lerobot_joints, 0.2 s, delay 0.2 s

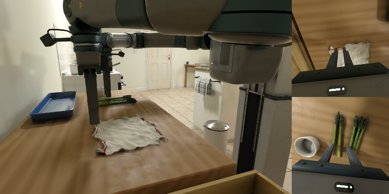R joints 92 29 -94 93 -89 87 -129, 644 -133 41, 0 -1 -100, -23 97 -1, 54. L joints 86 48 -81 97 88 -97 -119, 630 305 76, 0 0 -100, 20 -98 0, 21. Torso joints 675. Base. Camera 539 742 235, -10 -96 -24, -99 11 -2
{"right_j1.pos": 92.1, "right_j2.pos": 29.1, "right_j3.pos": -94.4, "right_j4.pos": 93.0, "right_j5.pos": -88.9, "right_j6.pos": 86.6, "right_j7.pos": -129.4, "right_grip.pos": 42, "left_j1.pos": 86.5, "left_j2.pos": 47.7, "left_j3.pos": -80.5, "left_j4.pos": 97.2, "left_j5.pos": 88.3, "left_j6.pos": -97.2, "left_j7.pos": -119.4, "left_grip.pos": 16, "t1.pos": 675.4, "forward.pos": 0.0, "left.pos": 0.0, "turn_left.pos": 0.0}

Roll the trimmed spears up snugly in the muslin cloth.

{"right_j1.pos": 92.0, "right_j2.pos": 34.4, "right_j3.pos": -95.0, "right_j4.pos": 100.3, "right_j5.pos": -89.4, "right_j6.pos": 86.2, "right_j7.pos": -127.5, "right_grip.pos": 42, "left_j1.pos": 86.5, "left_j2.pos": 47.7, "left_j3.pos": -80.6, "left_j4.pos": 97.0, "left_j5.pos": 88.3, "left_j6.pos": -97.2, "left_j7.pos": -119.5, "left_grip.pos": 16, "t1.pos": 675.3, "forward.pos": 0.0, "left.pos": 0.1, "turn_left.pos": 0.0}
